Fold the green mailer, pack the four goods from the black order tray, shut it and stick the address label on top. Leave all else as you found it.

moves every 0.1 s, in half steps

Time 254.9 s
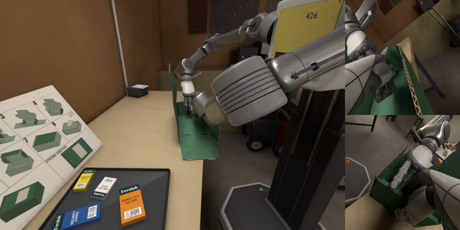C525 R521591466501600504505504400017t516536633i525570635m507569634r488567631e567513551 L529601442500596529501529404000t530396601i529330579m506463582r490466577e533524325

Ri500499500 L501532496
Rt501505498i500499499 L501532496
L501530496
Rt500502499i499502500m500501500r500503500 L501528496
Rt499499501i499501501r500501500 L501526496
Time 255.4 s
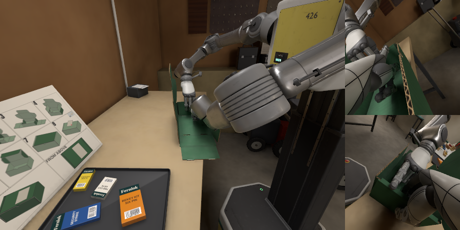C525 R521592466501600504505504400018t516536632i525571634m507570634r488569631e567513551 L529603442500595530501530405000t530396601i529328572m506463582r490466577e534527324

Rt500505499i499497500m499499500r500498500
Rt501513496i499492498m499496499
Rt501516495i499491498m499495499
Rt501513496i500494498
Rt500509498i500497500m500498500r500499500
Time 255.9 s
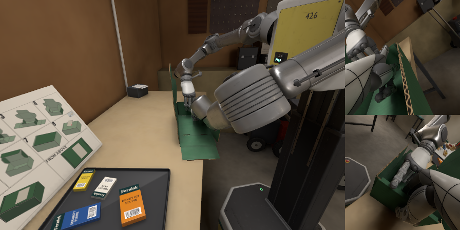C525 R521592466501600504505504400012t517538632i524566634m506567634r488566631e567513551 L529604442500595531501531405000t530396601i530328572m506463582r490466577e535527324

Rt499505499i500499500m501500500
Rt500508498i500498500
R502498498t501521492i499491497m500496499
Rt503532485i498484494m499492497
R502498498t503532485
